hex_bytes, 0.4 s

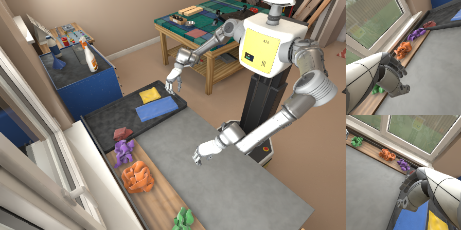R -38 824 1015, 9 98 -16, -81 -2 -59, 30, tips 15 28 134, 25 73 135, 6 74 135, -11 74 131. L 93 892 549, -4 100 0, 99 4 13, 29, tips 15 -28 134, 24 -73 135, 6 -74 135, -11 -75 132. Base. Camera 1061, -5 72 70, 100 7 0

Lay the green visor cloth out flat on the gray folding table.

B7D84684182B8FA800B6F80080080080080080080080080080080080079479B7F47B47FC6F1B69800800800800800800800800800800800800800800800
